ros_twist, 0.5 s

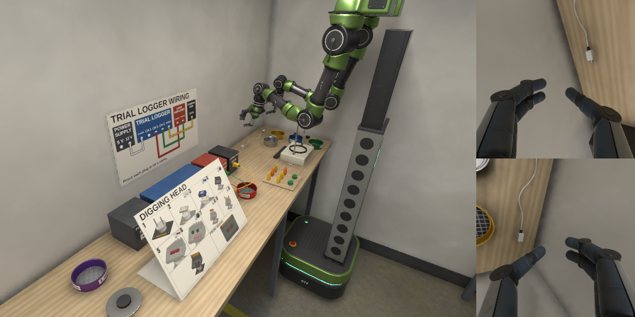R 592 -162 193, 65 7 -76, 68 40 62, 30, tips 0 -24 146, 12 23 146, -12 23 146. L 588 130 194, 66 -8 -75, -67 40 -63, 30, tips 0 24 146, 12 -23 146, -12 -23 147. Base. Camera -207 1487 766, 46 -75 -47, -84 -54 4

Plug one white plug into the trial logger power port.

right_twist: {linear: {x: 0.031, y: -0.085, z: -0.173}, angular: {x: 0.15, y: 0.60, z: -0.51}}
right_gripper: {position: 0.030}
right_thumb: {thumb_x: 0.000, thumb_y: 0.000, thumb_z: 0.000}
right_index: {index_x: 0.000, index_y: 0.000, index_z: 0.000}
right_middle: {middle_x: 0.000, middle_y: 0.000, middle_z: 0.000}
left_twist: {linear: {x: 0.018, y: -0.040, z: -0.175}, angular: {x: -0.18, y: 0.64, z: 0.62}}
left_gripper: {position: 0.029}
left_thumb: {thumb_x: 0.000, thumb_y: 0.000, thumb_z: 0.000}
left_index: {index_x: 0.000, index_y: 0.000, index_z: 0.000}
left_middle: {middle_x: 0.000, middle_y: 0.000, middle_z: 0.000}
cmd_vel: {linear: {x: 0.000, y: 0.000}, angular: {z: 0.000}}
